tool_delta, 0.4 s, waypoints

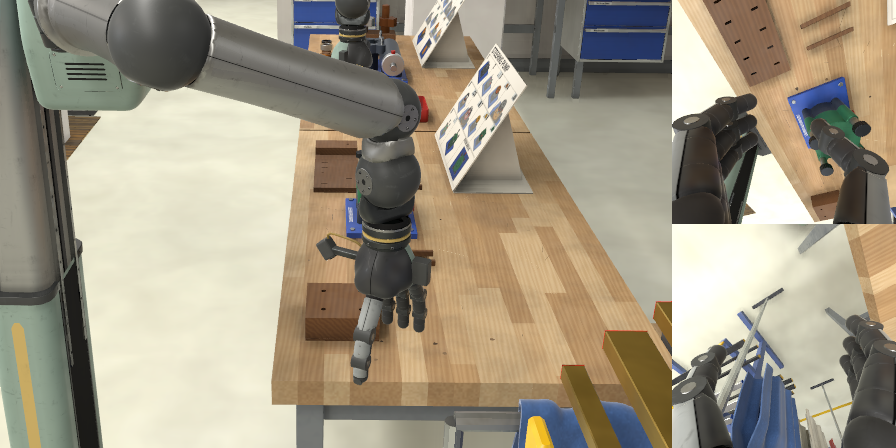R 69 614 995, 1 100 2, 44 -3 90, 122, tips 0 -71 144, 23 69 147, 0 69 147, -23 69 147. L 42 585 1959, 1 100 0, 90 -1 -45, 56, tips 0 37 145, 23 -35 147, 0 -36 147, -23 -35 146. Base. Camera 806, 1 41 91, 100 -1 0

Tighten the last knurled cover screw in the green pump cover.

R500500500500500500501t500500500i500501500m500500500r500500500 L527481486500500500501t500500499i500499500m500500500r500500500 B500500500
